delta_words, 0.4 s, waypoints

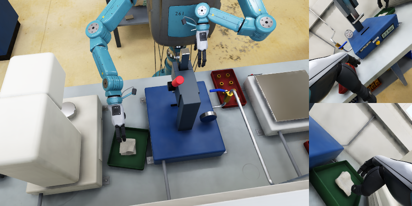R -152 820 328, 5 91 -42, 11 -42 -90, 39, tips 15 20 124, 21 74 126, 4 74 125. L 213 802 753, 0 100 0, -13 0 99, 96, tips 15 12 123, 21 -106 124, 4 -106 125. Camera 1776, -2 86 51, 100 2 0

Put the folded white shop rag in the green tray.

R left 16 up 49 away 13 tipaway 15 tipleft 2 open 1t500500500i500500500m500500500 L right 0
